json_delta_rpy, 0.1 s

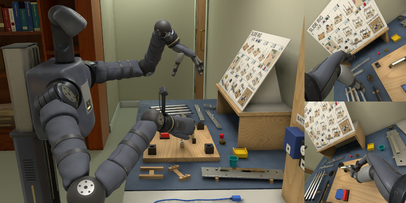R 487 -77 938, 6 90 -42, 98 -14 -16, 0, tips 16 37 125, 25 49 125, 6 54 125, -10 43 56, -22 42 51. L 532 163 1080, 0 0 -100, -100 0 0, 96, tips 15 12 123, 21 -106 124, 4 -106 125, -13 -107 122, -28 -104 102. Base. Camera 362 -1112 1362, 1 95 -30, 100 -2 -2

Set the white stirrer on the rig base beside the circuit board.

{"right": {"position": {"x": -0.2, "y": -0.4, "z": -0.5}, "rotation": {"roll": 0.0, "pitch": -0.6, "yaw": 0.0}}}
